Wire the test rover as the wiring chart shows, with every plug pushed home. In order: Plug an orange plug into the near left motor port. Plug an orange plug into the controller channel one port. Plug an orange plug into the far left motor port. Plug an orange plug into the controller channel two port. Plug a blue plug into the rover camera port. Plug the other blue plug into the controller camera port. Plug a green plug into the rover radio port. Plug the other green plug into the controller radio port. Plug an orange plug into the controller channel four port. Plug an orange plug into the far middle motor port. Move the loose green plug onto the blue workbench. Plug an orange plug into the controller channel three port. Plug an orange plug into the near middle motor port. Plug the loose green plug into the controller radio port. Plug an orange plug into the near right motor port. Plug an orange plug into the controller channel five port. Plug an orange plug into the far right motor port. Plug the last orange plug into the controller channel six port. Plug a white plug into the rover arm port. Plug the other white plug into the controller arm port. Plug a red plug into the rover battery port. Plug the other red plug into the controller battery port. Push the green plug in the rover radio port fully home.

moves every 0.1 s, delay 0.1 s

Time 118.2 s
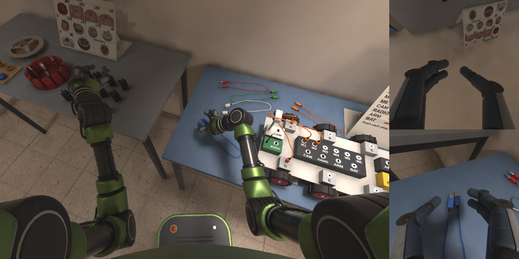C560 R512695375464565567570472565050t500466646i512533647m488533647e553655264 L410624385501527596409460512021t500520645i512482646m488481647e442656254 E499560

hold
hold
hold
R500488499
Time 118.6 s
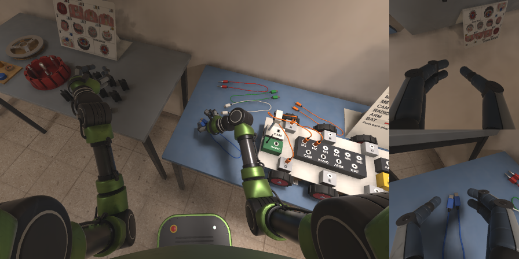C560 R512695375464565567570472565050t500466646i512533647m488533647e553655263 L410624385501527596409460512021t500520645i512482646m488481647e442656254 E499560

R499479499
R499484500501500500500
R499498501
R500510500501499500500
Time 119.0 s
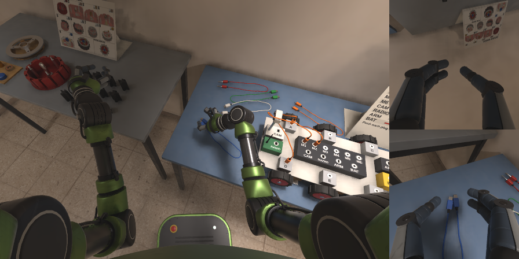C560 R512690375464564567570471565050t500466646i512533647m488533647e552655263 L410624385501527596409460512021t500520645i512482646m488481647e442656254 E499560

R500513500
R500510499
R500506499
hold
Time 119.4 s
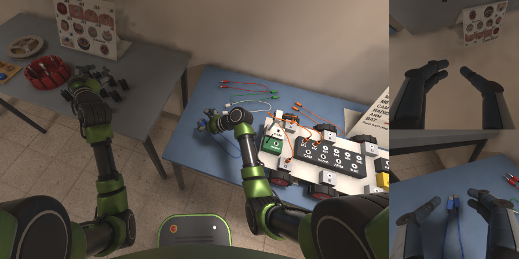C560 R511694376463564567570471566050t500466646i512533647m488533647e553655263 L410624385501527596409460512021t500520645i512482646m488481647e442656254 E499560

hold
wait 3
R501504495500499500500t500508500i500492500m500491500
R501510490500497500500t500503500i500498500m500498500
R502518486500496500500t500512497i500491498m500491498
